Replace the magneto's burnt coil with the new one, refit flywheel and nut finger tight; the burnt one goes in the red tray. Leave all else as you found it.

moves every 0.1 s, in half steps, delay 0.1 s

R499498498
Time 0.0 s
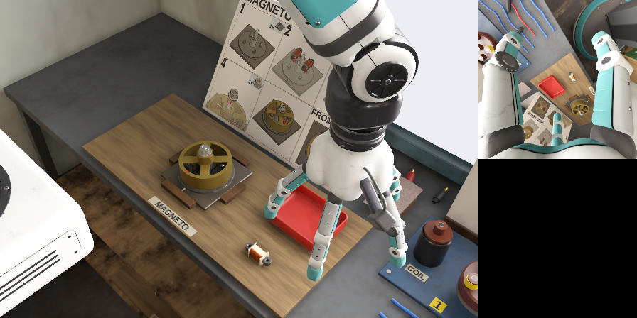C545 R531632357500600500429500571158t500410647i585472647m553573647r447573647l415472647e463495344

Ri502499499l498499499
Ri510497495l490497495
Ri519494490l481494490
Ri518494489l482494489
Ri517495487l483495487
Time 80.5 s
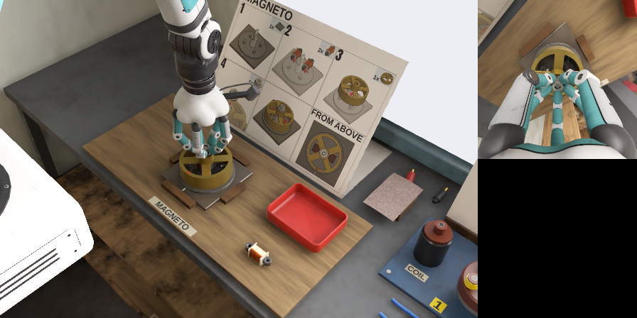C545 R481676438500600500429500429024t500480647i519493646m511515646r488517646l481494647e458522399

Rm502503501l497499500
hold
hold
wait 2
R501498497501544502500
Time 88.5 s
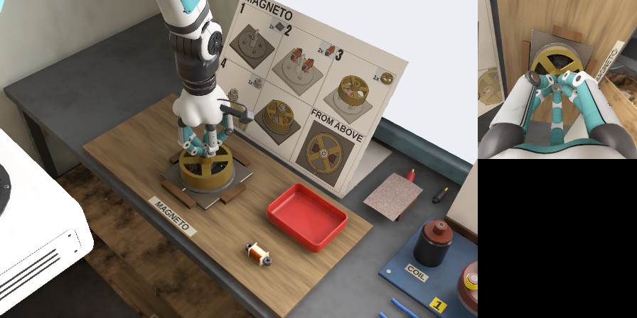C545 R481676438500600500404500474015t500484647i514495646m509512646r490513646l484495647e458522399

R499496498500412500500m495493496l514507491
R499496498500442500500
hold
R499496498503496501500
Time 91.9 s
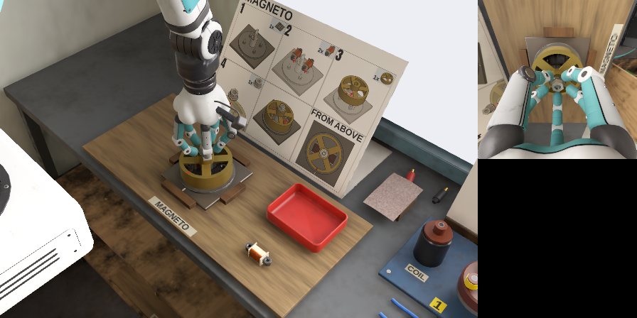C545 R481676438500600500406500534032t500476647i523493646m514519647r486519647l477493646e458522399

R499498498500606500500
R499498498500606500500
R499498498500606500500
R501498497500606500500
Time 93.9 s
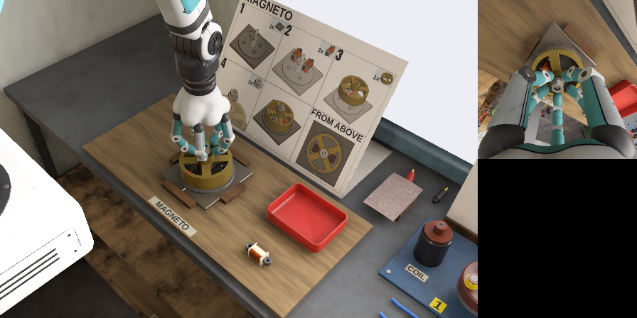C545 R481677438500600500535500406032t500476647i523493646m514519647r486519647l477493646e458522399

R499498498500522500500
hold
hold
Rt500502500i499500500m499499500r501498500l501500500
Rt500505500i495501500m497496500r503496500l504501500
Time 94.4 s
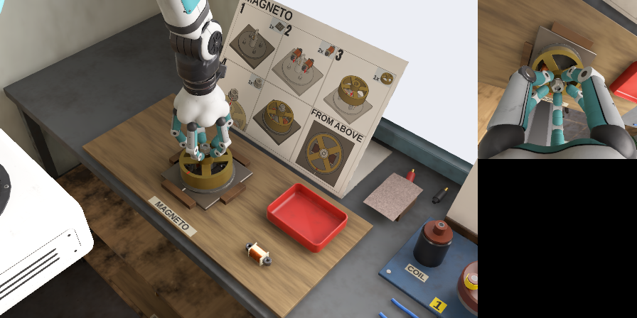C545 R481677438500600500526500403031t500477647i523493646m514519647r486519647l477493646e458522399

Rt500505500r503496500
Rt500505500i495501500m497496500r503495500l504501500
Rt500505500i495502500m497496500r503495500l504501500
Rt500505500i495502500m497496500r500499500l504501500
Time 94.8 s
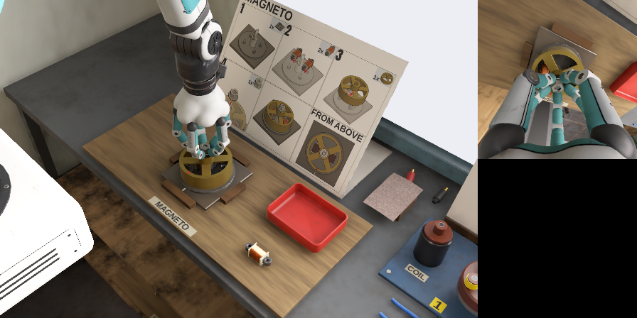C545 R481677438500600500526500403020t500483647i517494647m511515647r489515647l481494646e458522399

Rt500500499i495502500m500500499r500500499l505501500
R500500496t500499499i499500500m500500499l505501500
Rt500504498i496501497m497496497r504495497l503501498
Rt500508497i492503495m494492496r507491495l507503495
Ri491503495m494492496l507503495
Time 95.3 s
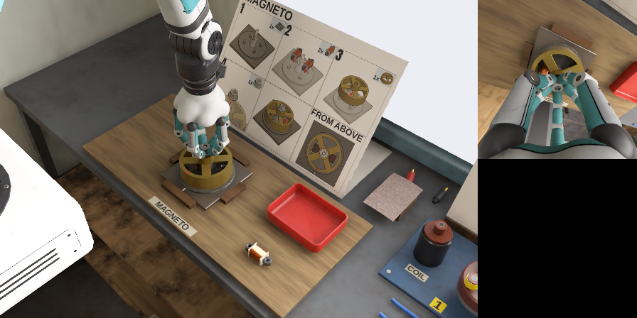C545 R481676438500600500526500403016t500485646i514495646m510513646r490514646l484494646e458522399

Rt500508497i491503495m494492496r506491495l509503495
Rt500509496i491503495m494492495r507490494l510504494
Ri490504495m493491495r507489494l511504494
Rt500510494i489504494m493490494r508489493l512505493
R499500498500494500500
R499500498500462500500
R498500496500426500500
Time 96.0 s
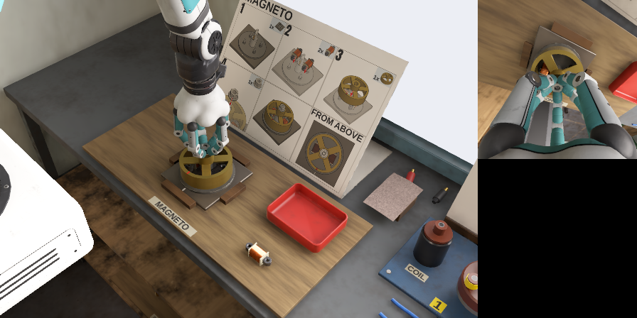C545 R481676438500600500531499405015t500485646i514495646m509512646r490513647l484494646e458522399

R500500496501410502500
R500500496501406502500
R500500496500406500500
R500500496500406500500i490503495r507488493l511505494
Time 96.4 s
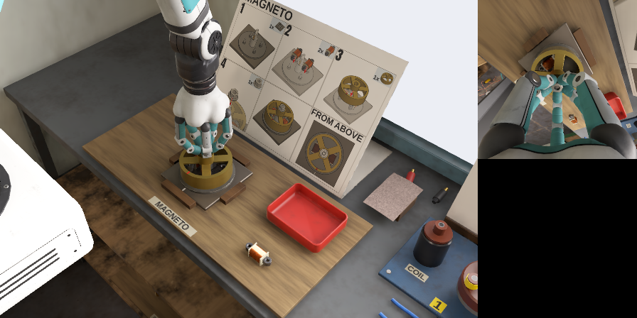C545 R481676438500600500583500444015t500485646i514495646m509512646r490513646l484494646e458522399

R500500496501406502500
R500500496501406502500
R500500496500406500500
R500498496498406501500
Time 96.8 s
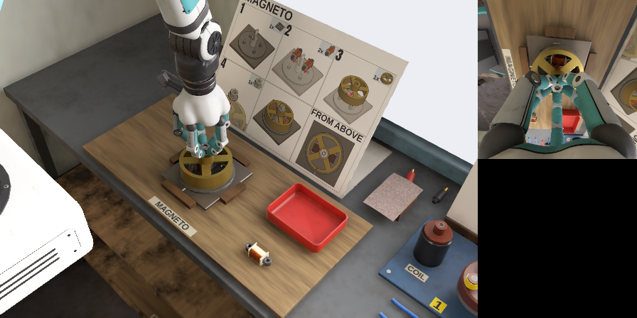C545 R481676438500600501599500510015t500485647i514495646m509512646r491513646l484494646e458522399

R501498497498406501500
R501498497500406500500
R501498497500408500500
R501498497500408500500
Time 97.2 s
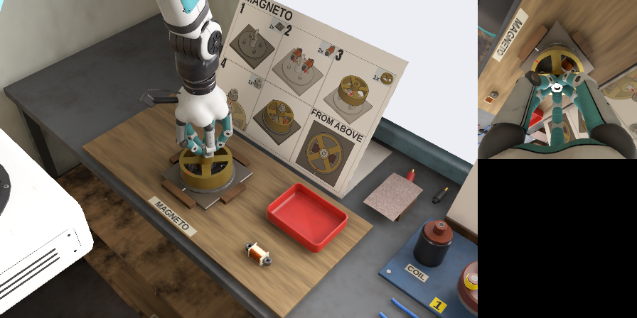C545 R481676438500600500569500572015t500485647i514495646m509512646r491513646l484494646e458522399

R501498497500408500500
R501498497500408500500
R501498497500406500500t500511494i490502495r506488493l510505494
R501498497500406500500
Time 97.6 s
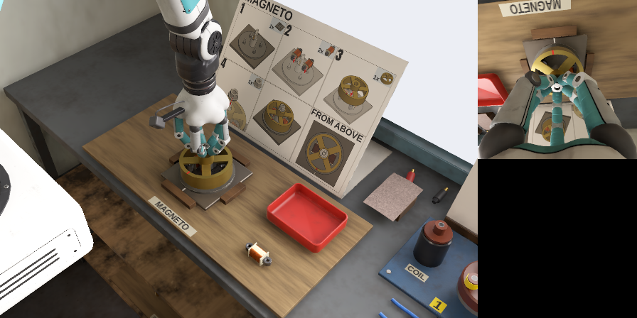C545 R481676438500600500507500600015t500485647i514495646m509512646r491513646l484494646e458522399

R501498497500408500500
R501498497499408498500
R499498498499408498500
R499498498500408500500
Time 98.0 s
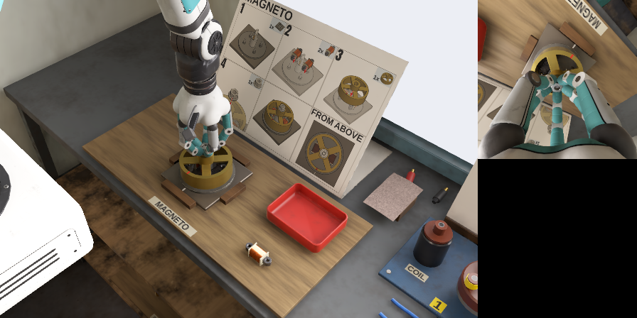C545 R481676438500600500441500581015t500485647i514495646m509512646r490513646l484494646e458522399

R502496499500408500500
R502496499500408500500
R499496498502406499500
R499496498502406499500t499512494i491501495l510506494
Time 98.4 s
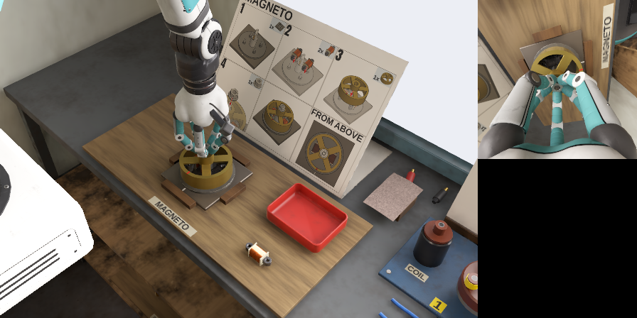C545 R481676438500600499403500524015t500485647i514495646m509512646r490513646l484494647e458522399

R499496498500408500500
R499496498500408500500
R499496498500408500500
R499496498500414500500
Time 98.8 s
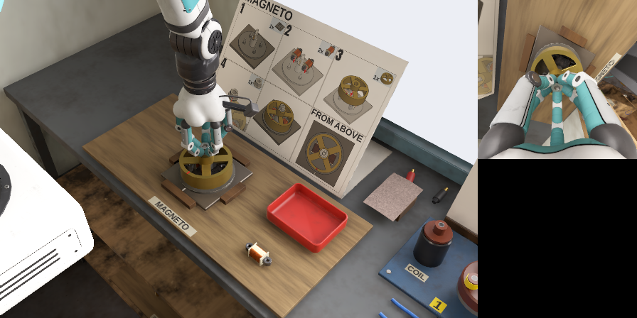C545 R481676438500600500410500456015t500485647i514495646m509512646r491513646l484494647e458522399

R499496498500446500500
hold
Rt499512493i491502496r505487493l511505494
R501498497503500501500
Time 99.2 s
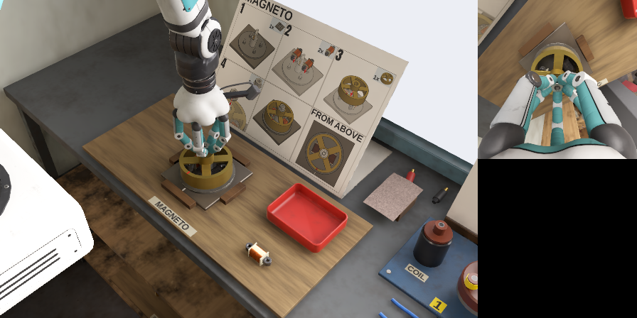C545 R481676438500600499429500429015t500485647i514495646m509512646r491513646l484494646e458522399

hold
R499498498500500500500
hold
hold
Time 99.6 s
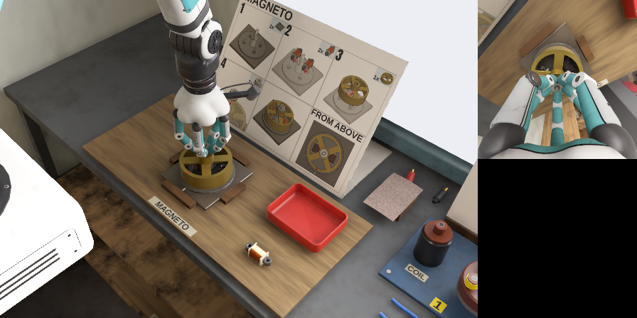C545 R481676438500600500430500429015t500485647i514495647m509512646r491513647l484494646e458522399

hold
hold
Ri492501496r505486492
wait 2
R499496498
R499494498
R499494498
R501494497
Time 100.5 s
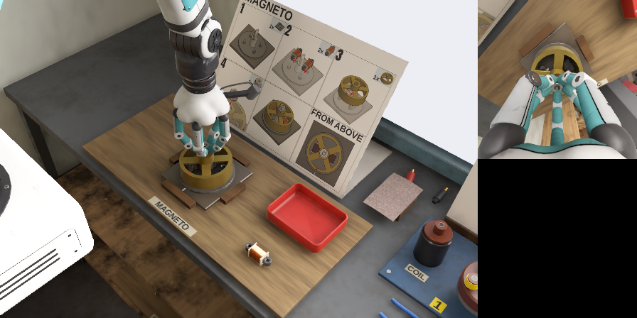C545 R481675438500600500429500429015t500485647i514495647m509512646r491513646l484494646e458521399

R501494497
R501494497i493502496r504485492l510504494
hold
R499496498
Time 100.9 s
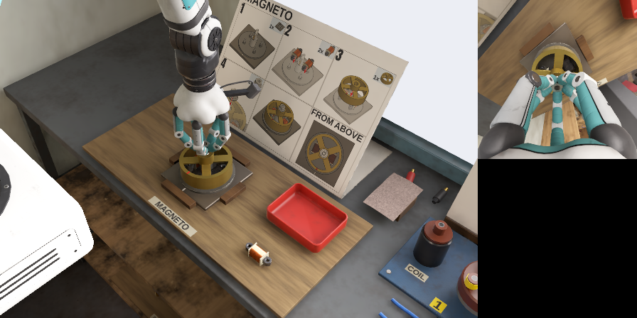C545 R481675438500600500430500429015t500485647i514495646m509512646r490513646l484494646e458521398

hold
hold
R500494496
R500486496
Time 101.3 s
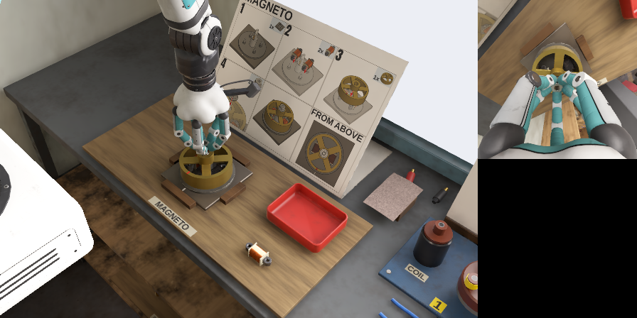C545 R481674438500600500429500429015t500485647i514495646m509512646r490513646l484494646e458520398

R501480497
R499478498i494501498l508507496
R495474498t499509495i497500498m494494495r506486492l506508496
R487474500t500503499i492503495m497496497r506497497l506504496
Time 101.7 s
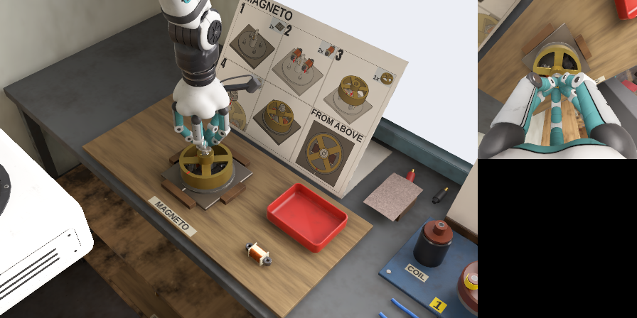C545 R481670438500600500429500429003t500491643i511496645m505507643r492506643l488495645e456517396

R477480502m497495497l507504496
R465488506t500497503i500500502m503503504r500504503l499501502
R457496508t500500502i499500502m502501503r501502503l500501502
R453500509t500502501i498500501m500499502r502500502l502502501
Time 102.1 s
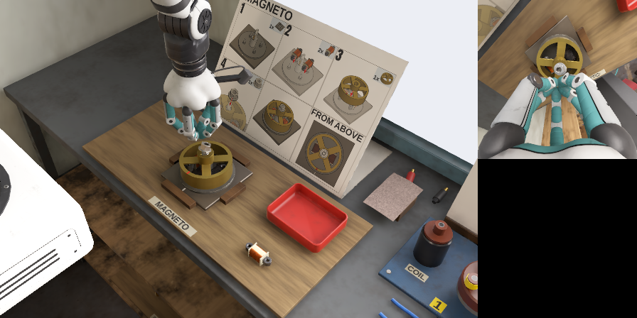C545 R475667440500600500430500429007t500489646i512497646m506509645r492509645l487495646e452515396

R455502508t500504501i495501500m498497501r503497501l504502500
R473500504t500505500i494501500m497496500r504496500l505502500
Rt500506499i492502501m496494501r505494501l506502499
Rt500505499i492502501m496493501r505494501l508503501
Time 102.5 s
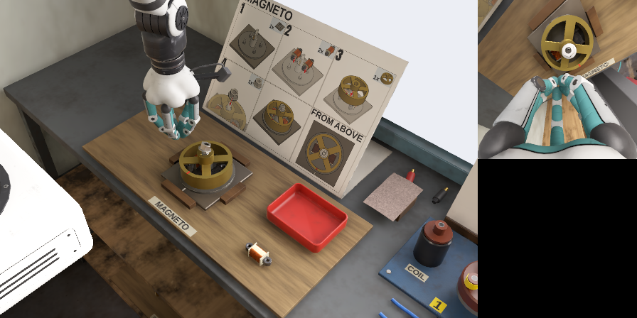C545 R467667441500600500429500429005t500491648i511497649m506509648r493508649l488496648e448514398

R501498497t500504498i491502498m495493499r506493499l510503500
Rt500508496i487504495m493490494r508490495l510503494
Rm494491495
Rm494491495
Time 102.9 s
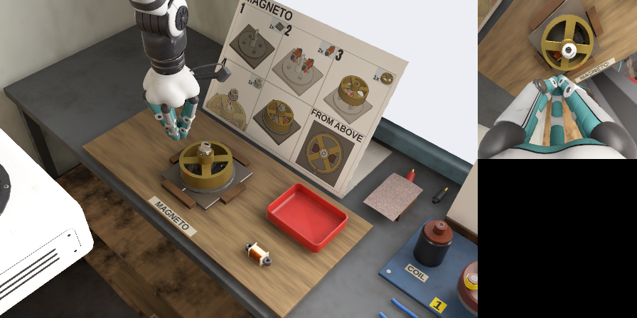C545 R468667441500600500429500429002t500492648i510497652m505508651r494507651l489496651e448514398

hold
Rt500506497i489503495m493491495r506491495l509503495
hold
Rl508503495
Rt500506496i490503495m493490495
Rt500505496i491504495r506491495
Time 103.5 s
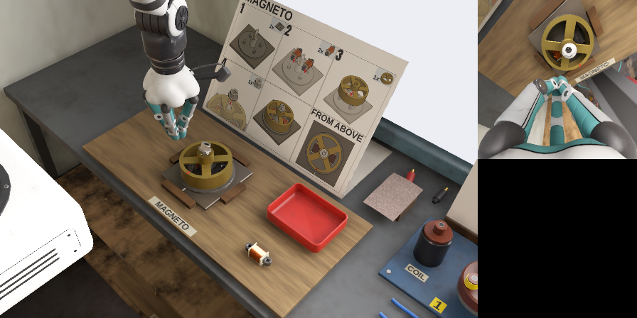C545 R468667441500600500429500429002t500492648i509498651m505509652r493507651l488496649e448514398

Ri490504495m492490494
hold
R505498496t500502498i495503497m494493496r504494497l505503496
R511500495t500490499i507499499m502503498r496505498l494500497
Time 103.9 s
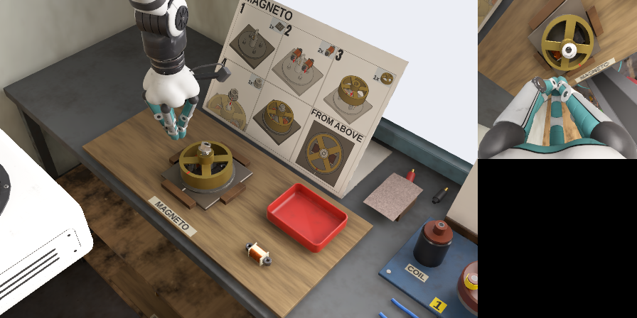C545 R468667441500600500430500429003t500491647i508498651m504509651r493506651l488495649e449514398

R517500494t500480500i520496499m509513497r489515497l484496498
R519500493t500479499i523495496m511516497r486519497l482496498
R519500493t500485499i520494497m510513497r490515497l486496500
R519502493t500494499i510496497l493498500
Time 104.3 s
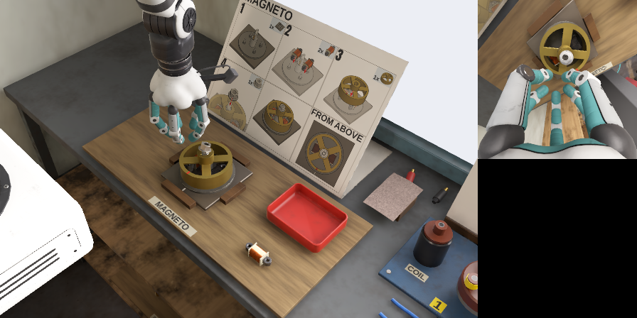C545 R472668440500600500429500429040t500470646i528494648m513521648r481521648l472492646e451515397

R519502493i503498499m503503499l498499500
R517500494i500499500m502502500r500502500
R516500492t500501501m502501500r501501500l501500500
R516500492i499499500
